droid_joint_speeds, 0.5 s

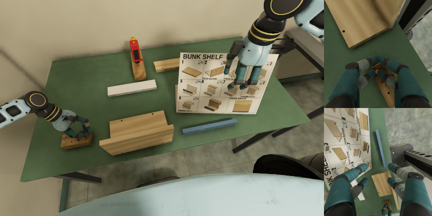R joints 91 79 -75 125 100 -103 -119, 373 -301 338, 0 0 -100, -97 24 0, 43, tips 19 -30 131, 19 29 132, -19 30 131, -19 -30 131. L joints 68 58 -99 82 112 -66 -16, 427 270 67, -22 -41 -88, -88 48 0, 0, tips 18 6 131, 19 -7 131, -19 -13 131, -19 8 130. Torso joints 768. Base. Head -12 59. Camera 120 -14 672, 50 -11 -86, -21 -98 0

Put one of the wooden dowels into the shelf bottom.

[-0.01, 0.00, -0.01, 0.00, -0.01, 0.01, 0.00, 0.62, 0.000, 0.000, 0.000, 0.000, 0.000, 0.000, 0.000, 0.000, 0.000, 0.000, 0.000, 0.000, 0.10, 0.06, -0.02, 0.09, 0.01, -0.05, 0.06, 1.00, 0.000, 0.000, 0.000, 0.000, 0.000, 0.000, 0.000, 0.000, 0.000, 0.000, 0.000, 0.000, 0.006, 0.000, 0.000, 0.000, 0.00, 0.00]
